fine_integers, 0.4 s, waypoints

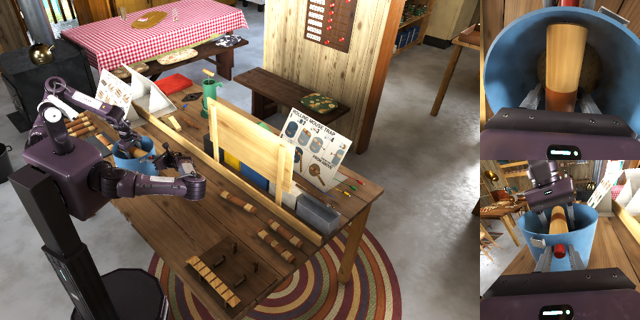R 452 2 152, 1 95 -30, 100 -1 0, 32. L 457 127 133, 17 0 -99, -98 2 -17, 68. Base. Camera -572 -1175 1339, 66 41 -63, 52 -85 -1
45248,157,15188,-14425,-14190,-10573,3156,45672,12676,13323,-21097,21507,-1839,6788,0,0,0

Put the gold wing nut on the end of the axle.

44986,-12597,20309,-10911,-16330,-14023,3156,44681,12673,20595,-21093,21506,-1838,6788,-6,-3,-3
